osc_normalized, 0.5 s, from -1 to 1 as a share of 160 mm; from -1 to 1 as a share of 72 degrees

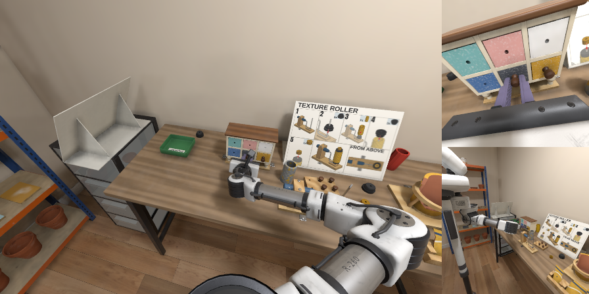R 819 -12 79, 94 -13 -31, -13 -99 0, 18. Base. Camera 254 14 615, 75 12 -65, 16 -99 0

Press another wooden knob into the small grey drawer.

[0.001, -0.002, -0.002, 0.000, 0.000, 0.000, 1.00, 0.000, 0.000, 0.000]
